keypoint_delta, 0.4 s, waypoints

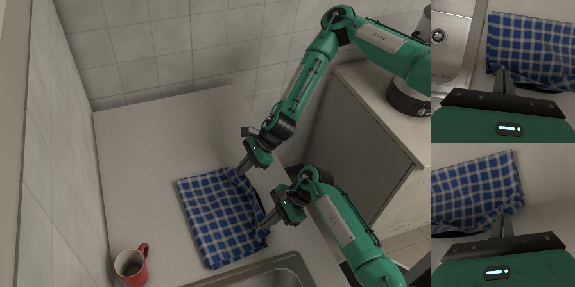R 88 916 689, -54 82 -19, -33 0 94, 4. L 155 917 494, -56 81 -18, -30 1 95, 2. Camera 973, 1 75 66, 100 -1 0

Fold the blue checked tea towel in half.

R518505508496499504499499496 L519504506501500496499500505
